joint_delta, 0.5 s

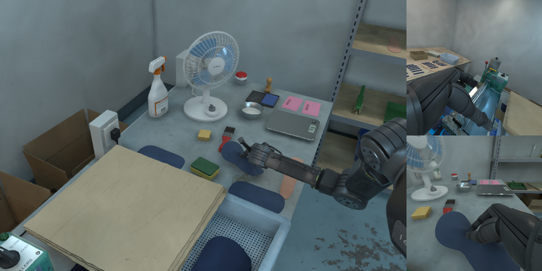R joints -22 18 55 87 -19 -63 124, 125 -726 64, 33 -56 -76, -86 -51 0, 0, tips 15 33 105, 14 45 106, 5 36 59, -8 34 53, -17 33 48. L joints 54 41 -32 118 61 -67 82, 538 75 466, 9 -83 -55, -100 -10 -1, 81, tips 13 10 103, 18 -89 104, 3 -89 105, -11 -90 102, -24 -88 86. Torso joints 793. Camera 640 193 940, -28 -74 -60, -94 33 3

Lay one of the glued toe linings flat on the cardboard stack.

R412498526743625439390500t499509497i502489496m500501496r500500497l500501497 L501500500499500500500500
